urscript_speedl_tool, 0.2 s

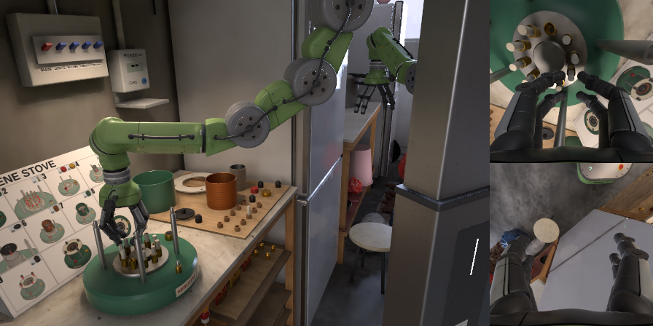R 498 271 1382, 0 100 0, -91 0 -41, 126, tips 18 -74 147, 18 74 147, -18 74 147, -18 -74 147. L -308 445 767, 0 100 0, -100 0 -3, 17, tips 18 16 147, 18 -17 146, -18 -16 146, -18 16 147. Base. Camera 542, -1 33 95, 100 4 0

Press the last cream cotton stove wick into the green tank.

speedl(in_tool([0.000, 0.000, 0.000, 0.00, 0.00, 0.00]), a=5) # right
rq_move(0) # right
set_thumb([0.000, 0.000, 0.000]) # right
set_index([0.000, 0.000, 0.000]) # right
set_middle([0.000, 0.000, 0.000]) # right
set_ring([0.000, 0.000, 0.000]) # right
speedl(in_tool([0.000, -0.002, -0.021, 0.00, 0.00, 0.00]), a=5) # left
rq_move(221) # left
set_thumb([0.000, 0.000, 0.000]) # left
set_index([0.000, 0.000, 0.000]) # left
set_middle([0.000, 0.000, 0.000]) # left
set_ring([0.000, 0.000, 0.000]) # left
set_base([0.000, 0.000, 0.00])
